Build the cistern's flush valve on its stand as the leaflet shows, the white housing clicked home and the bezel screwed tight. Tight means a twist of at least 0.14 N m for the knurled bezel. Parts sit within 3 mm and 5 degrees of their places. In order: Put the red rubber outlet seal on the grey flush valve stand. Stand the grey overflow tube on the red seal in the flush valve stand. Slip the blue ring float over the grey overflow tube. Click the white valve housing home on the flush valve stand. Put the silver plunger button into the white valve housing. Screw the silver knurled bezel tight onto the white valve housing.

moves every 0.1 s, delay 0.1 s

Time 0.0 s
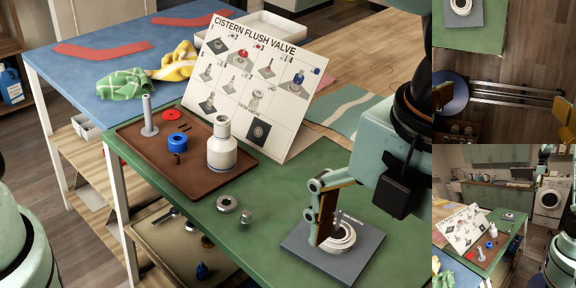C538 R551616331500600500566500425176e456468360

hold
B500500506
B500500521
B500500539
B500500549
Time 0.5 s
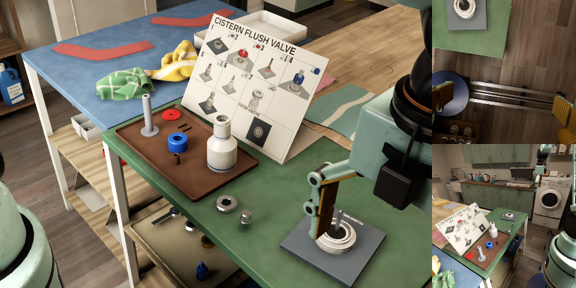C538 R553616337500600501569500427176e456468362

B500500546
B500500531
hold
hold
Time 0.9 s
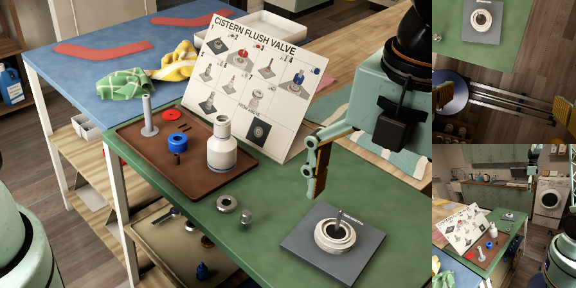C538 R556616356500600499576500436176e458468371

hold
hold
hold
R497501505500500500460
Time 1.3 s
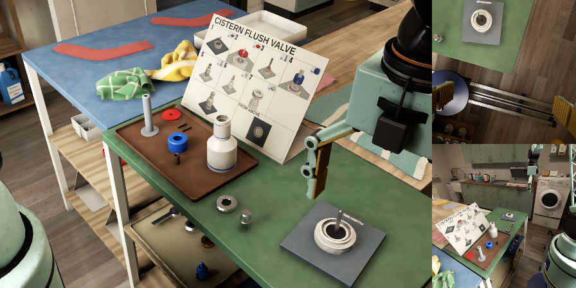C538 R556616356500600500576500435176e457468371

R494502513500500500460
R488503526500501500460
R483505536500501500460
R479506544500501500460
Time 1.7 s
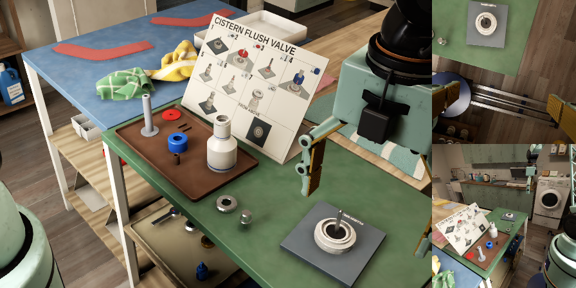C538 R552617363500600500576500435153e456467373

R477507548500500500460
R476507550501500500460
R475507550501501501463
R476508550502501501500
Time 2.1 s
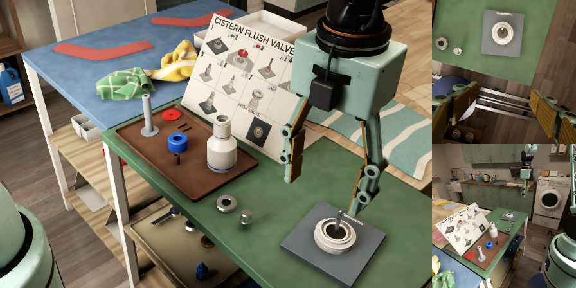C538 R542620383501600498575498434095e449464381

R476508550502501501500
R476507550
R476507551503501501500
R476508551503501501500
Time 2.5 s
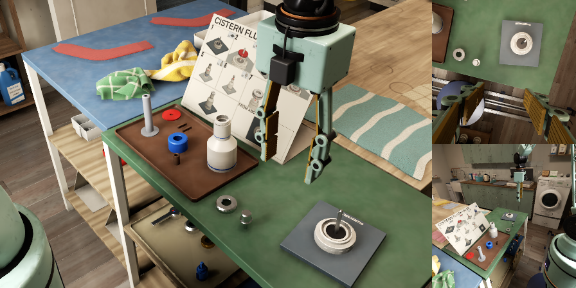C538 R532624403501600498574498433080e443462389

R476508550
R476508550502501501500
R476507551
R476508551503501501500
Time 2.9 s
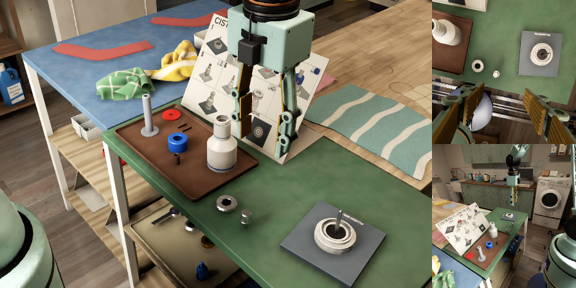C538 R521627424501600497573497432080e439462396

R476508550
R476508550503501501500
R476508550
R476509551503501502500
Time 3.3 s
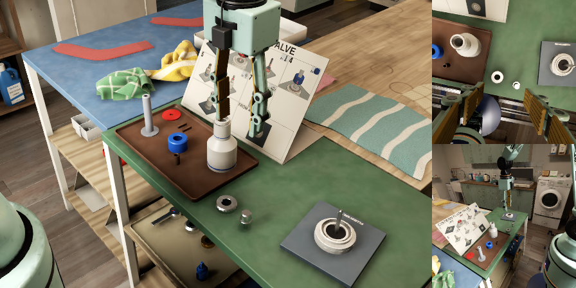C538 R511630444502600498572497431080e437462405

R476509550503501502500
R476509551
R476509551
R477509551503501501500
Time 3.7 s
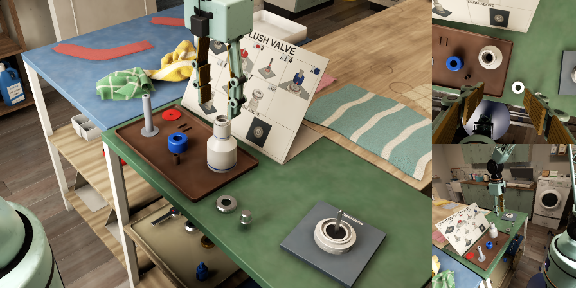C538 R500634465501600498571497430080e436463415

R477508551
R476508550503501501500
R476509551
R476510551503501502500
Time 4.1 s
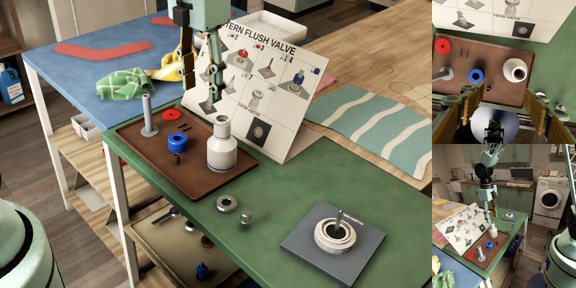C538 R490637486502600498570497429080e434466426

R476510551
R476510550502501501500
R476510551502501501500
R477511551
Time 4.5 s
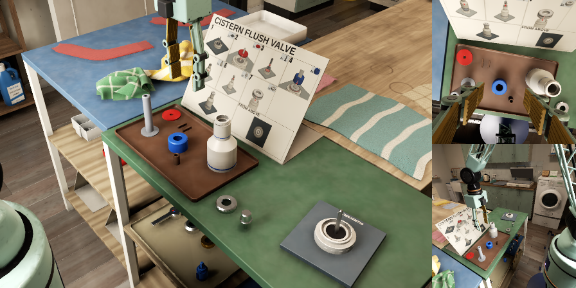C538 R479641506501600498569497427080e433470439

R477512550
R478511547503501501500
R481512541
R487510529
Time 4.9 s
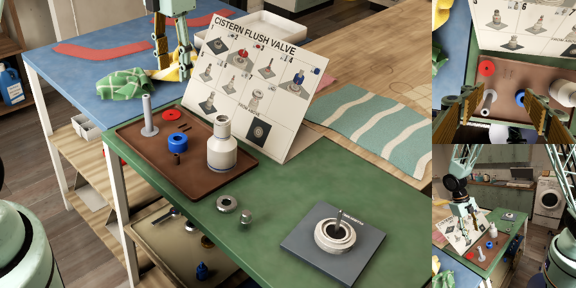C538 R469646526501600498568498427080e431476453

R492508518
R497504508
R499502503
hold
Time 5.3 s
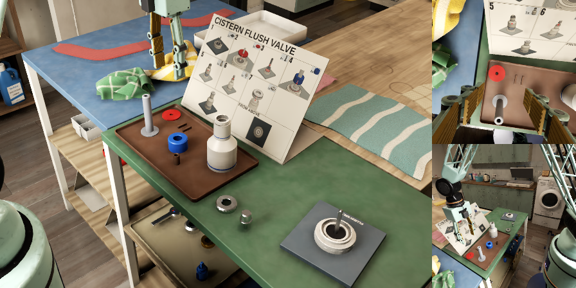C538 R466649532501600499568499426080e430479459

hold
R501502501501498500484
R500505501500496500500
R499511502500492500500
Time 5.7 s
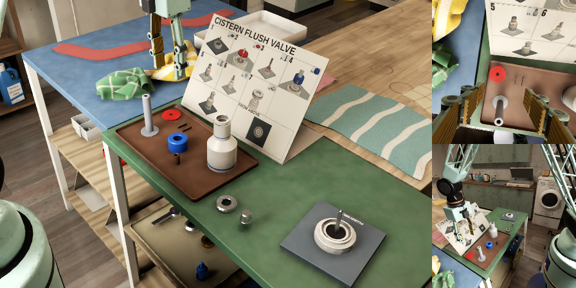C538 R466649532500600500569500428080e430479459

R498515504500488500500
R498519504500485500500
R499521504500483500500
R499522503500482500500
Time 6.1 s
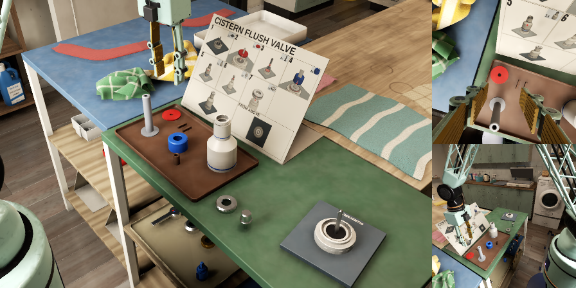C538 R465656534500600500581500442064e431482463

R499522503501482500500
R499522503501482500500
R499522503500482500500
R499522502500483500500
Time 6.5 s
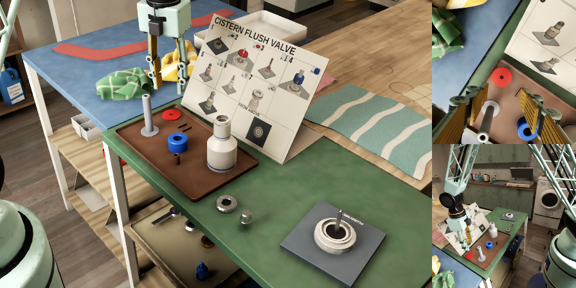C538 R465665535500600500594500465064e434486469

R499522502501483500500
R500522501501482500500
R500522501501482500500
R500521501501484499500
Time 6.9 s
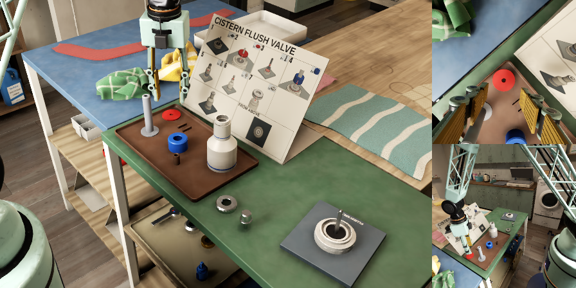C538 R465675536500600500600500491064e436492475

R500517500500487499500
R499512500500490500500
R500507500500494500500
R500503499501497500500
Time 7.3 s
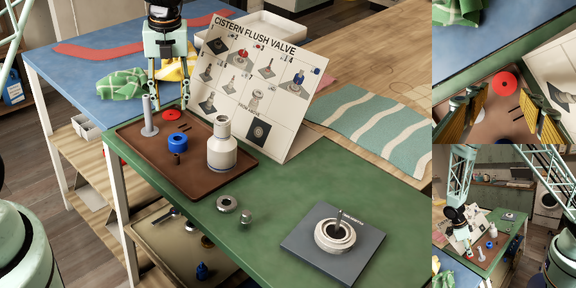C538 R465681536500600499600500509064e438496480

hold
hold
hold
R500504500
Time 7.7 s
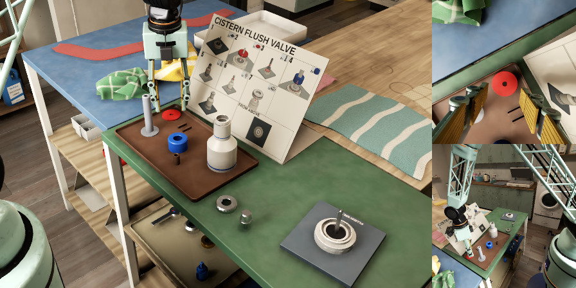C538 R465682536500600500599500510064e439496480

R500509500
R500515500
R500518500
R500516501
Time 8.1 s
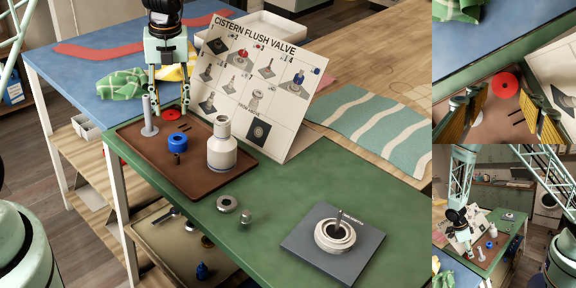C538 R465686536500600500599500510064e440498482

R500511501
R500505500
hold
hold
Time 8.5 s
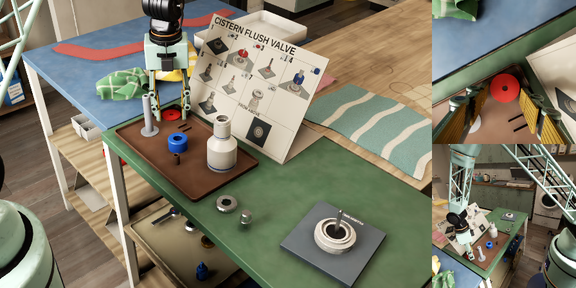C538 R465690536500600500599500510064e441502485

R500500500500500500460
R500500500500500500460
R500500500500500500460
R500500500500500500460
R500500500500500500490
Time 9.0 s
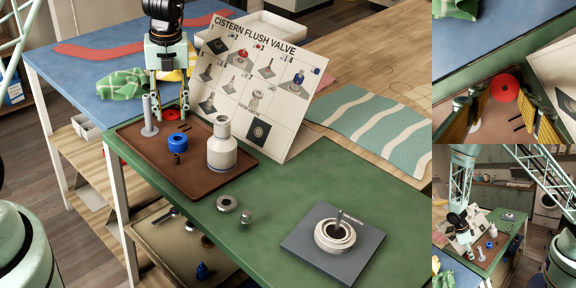C538 R465690536500600500599500510056e441501485

R500500500500500500490
R500500500500500500490
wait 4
R500494500
R501485499500501500500
R503470496500502500500
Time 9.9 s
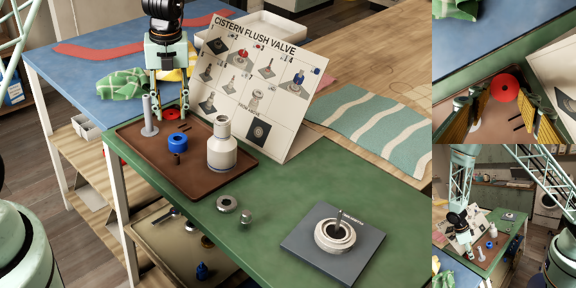C538 R465689536500600500599500510056e441501485

R506460492500503500500
R512453485499504500500
R517453478499505501500
R523458471499505501500
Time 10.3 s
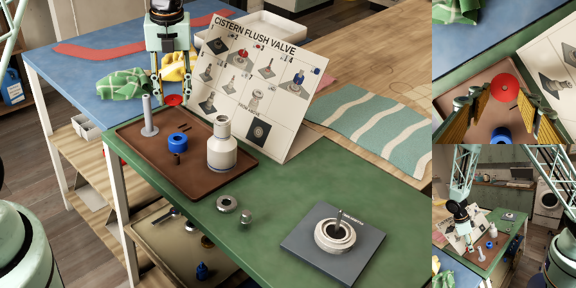C538 R468672531501600501600499505056e438491474

R527464465499505501500
R531470461498505500500
R532475458498505500500
R533479457498505499500
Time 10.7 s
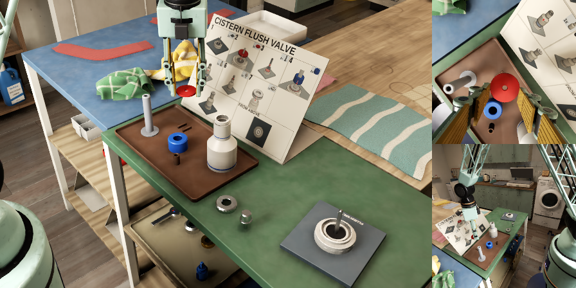C538 R480657517499600502600501498056e440480456

R534482456498505499500
R535485455497505499500
R536487455497505499500
R536490455498505500500
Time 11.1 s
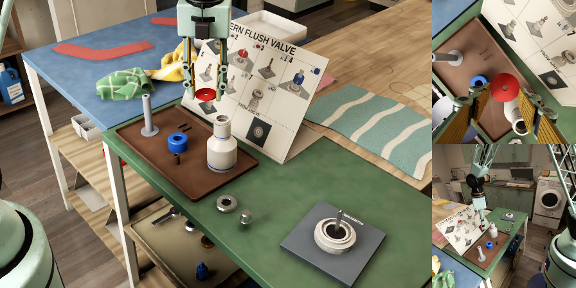C538 R494649499499600502600501491056e444475442

R535492454498505499500
R536494454498505499500
R536496454498505499500
R536497453498506499500
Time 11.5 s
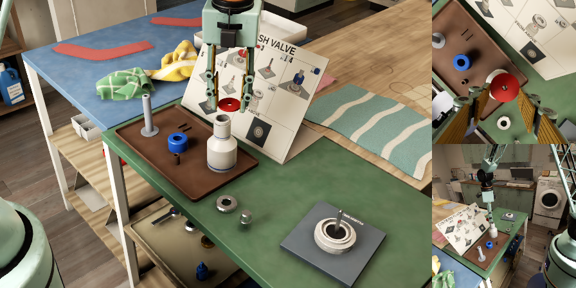C538 R509646481499600502599501484056e450473431

R536499453498505499500
R536500454497505498500
R537502454497505499500
R536503454497505499500
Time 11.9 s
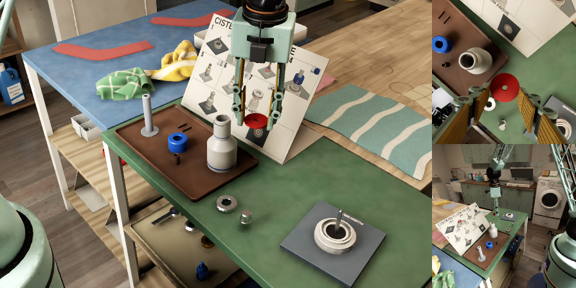C538 R525645462499600502597502476056e457473421

R536504453498505499500
R536506453498505498500
R536507453498505498500
R536510454498505498500
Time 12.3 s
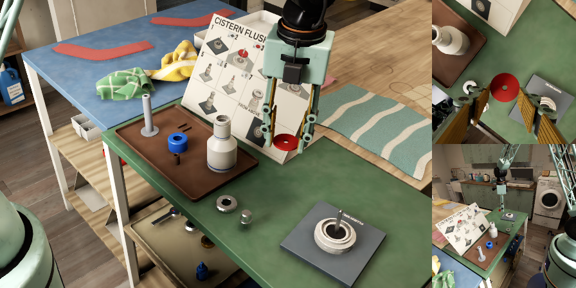C538 R540647443499600502595502469056e466475413

R536511454498505499500
R535514455498505499500
R534517456498505499500
R531521460498505498500
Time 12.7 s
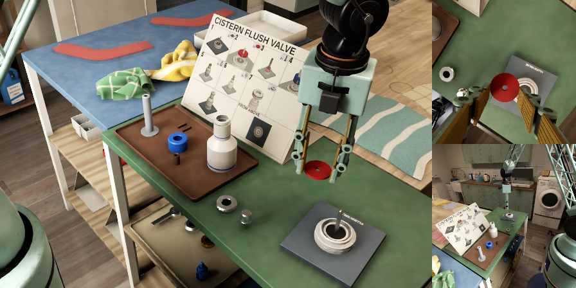C538 R555651425498600501593502463056e477480404

R527523466498504498500
R518522478498503498500
R509518489498502498500
R503510496
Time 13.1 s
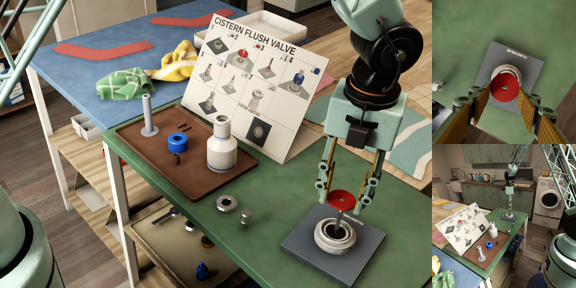C538 R565660413498600501590502457056e488486399

hold
hold
hold
R500505500
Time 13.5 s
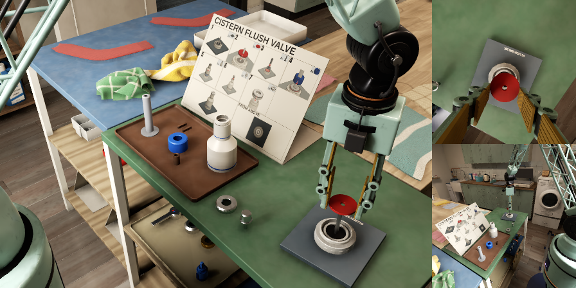C538 R565661413500600500590500457056e489487399

R499509500
R500512500
R500514500
R500520500
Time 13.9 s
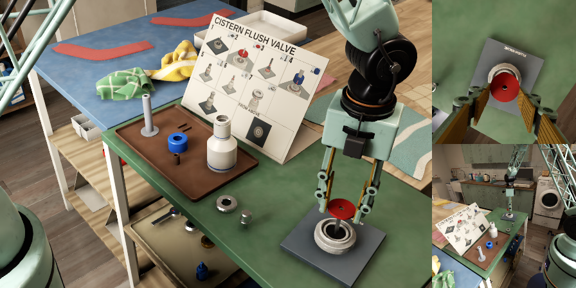C538 R565665413500600500590500457056e491489399

R499526500
R500528500
R500526500
R500519500
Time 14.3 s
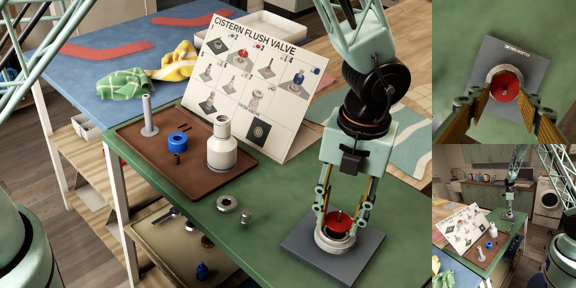C538 R565676413499600499590500457056e497494401

R500511500
R500504500
R500502500
hold
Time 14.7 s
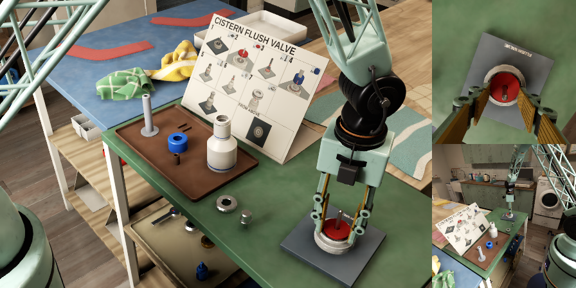C538 R565680413500600500590500457056e501497401

hold
R500500500500500500517
hold
hold
hold
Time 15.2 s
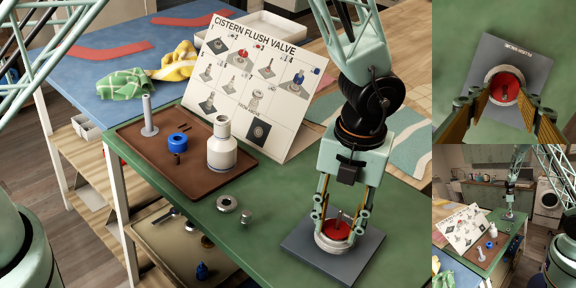C538 R565680413500600500590500457060e501497401

hold
hold
R500499500
R500494500
R500486500
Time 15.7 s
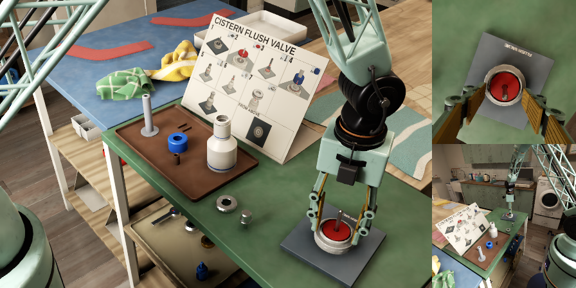C538 R565680413500600500590500457073e501497401

R500472500
R500461501500500500475
R496454504500501500500
R490457510500502501500
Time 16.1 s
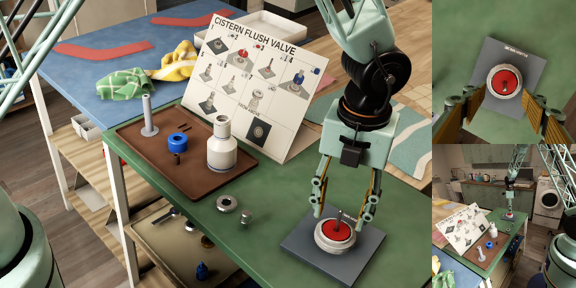C538 R565667413501600500590499457071e494491400

R478466521500503501500
R468476531500503501500
R461483537500503501500
R459488538500504501500
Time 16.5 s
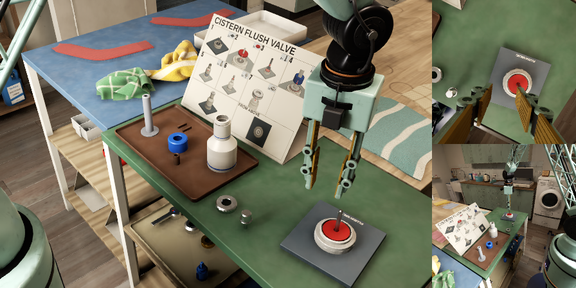C538 R555654422501600500589499454048e480481402

R459491539501504502500
R459493540501503502500
R459494539501503502500
R458496539501504502500
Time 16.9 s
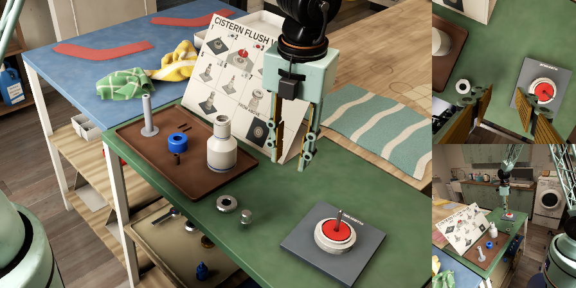C538 R537650438502600499586498449048e467475410

R458497540501504502500
R458498540502503502500
R458498540502503502500
R459498539502504502500
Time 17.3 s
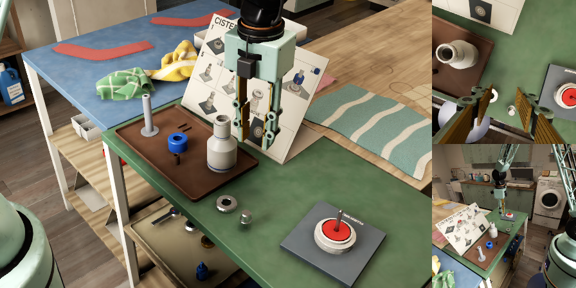C538 R520649454502600499583498445048e457472417

R458499539501504502500
R458500540501504502500
R458501540502503502500
R458501539502503502500
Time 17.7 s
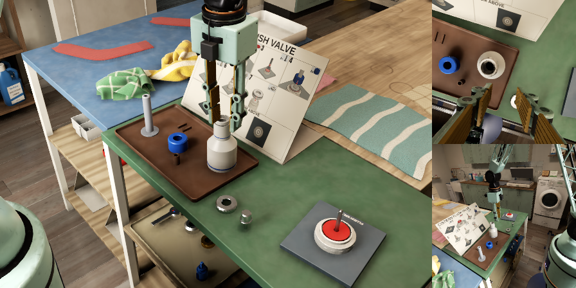C538 R503648470502600498580497440048e447470425

R458501539502503502500
R458501540502504502500
R459502540502504503500
R459503540502504503500
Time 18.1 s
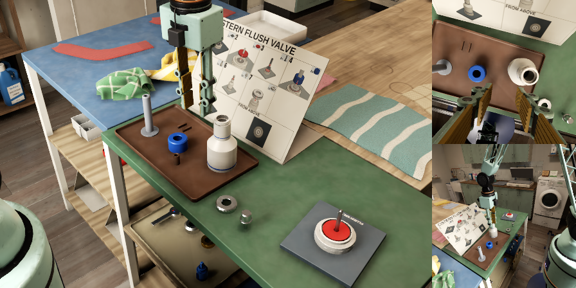C538 R485648485502600498577497436048e438469432

R458504540502503502500
R458504540502503502500
R458504540502503502500
R459505539502504502500
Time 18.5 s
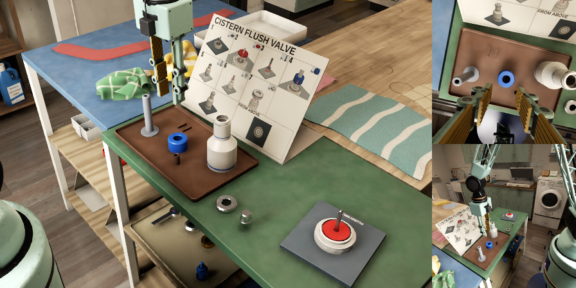C538 R468649501502600499573498432048e430470441

R461507536502503502500
R466508532502503502500
R476508523
R485507514
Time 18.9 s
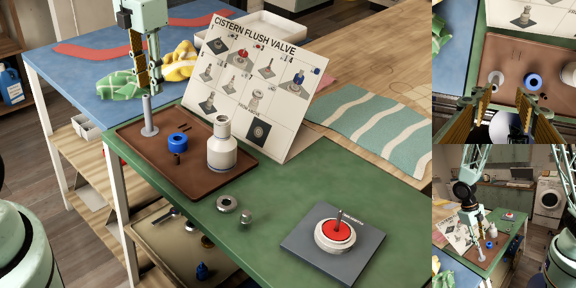C538 R453652515502600499570498429048e423473450

R493505506502501502500
hold
hold
hold
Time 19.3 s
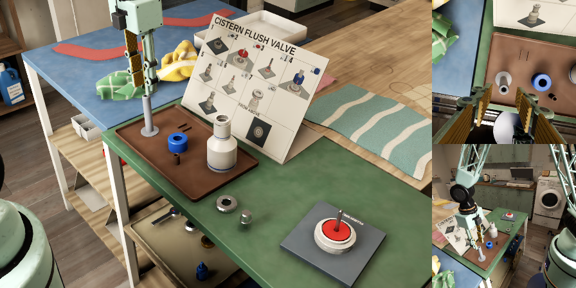C538 R450654517501600500569499428048e422474453

R500507500
R500514501
R500524501
R500528500
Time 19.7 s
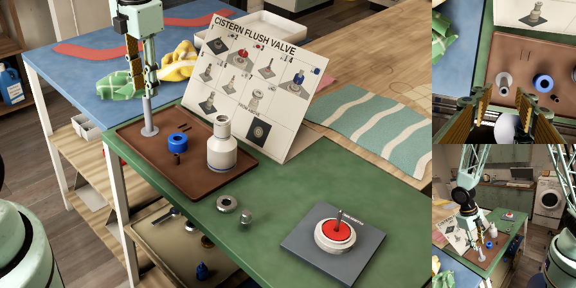C538 R450658518500600500569500428048e423475455

R500525500
R500516500
R499507500
R500502500
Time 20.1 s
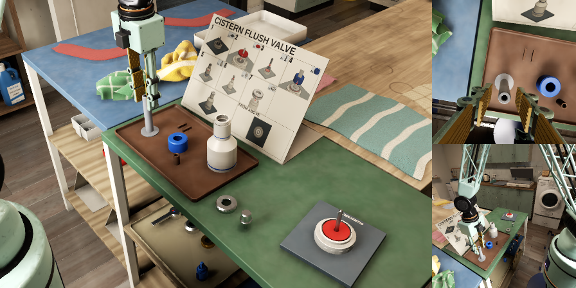C538 R450667518500600500569500428048e426480462

hold
R500500499500500500460
R500500500500500500460
R500500500500500500460
R500500500500500500460
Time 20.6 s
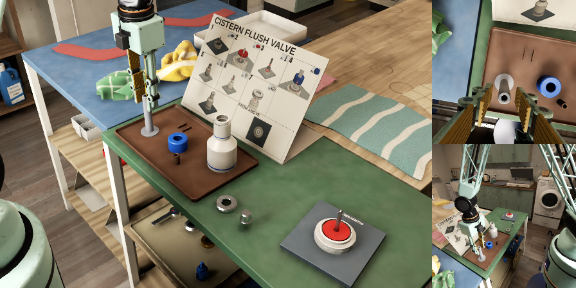C538 R450667518500600500569500428041e427480463

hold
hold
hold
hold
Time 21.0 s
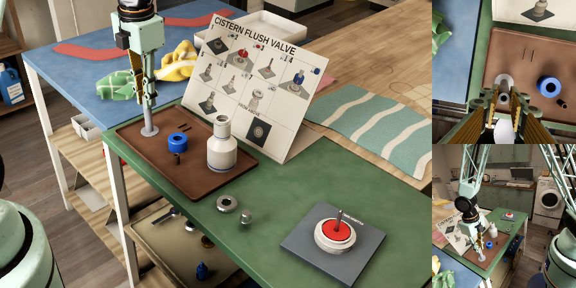C538 R450667518500600500569500428021e427480463

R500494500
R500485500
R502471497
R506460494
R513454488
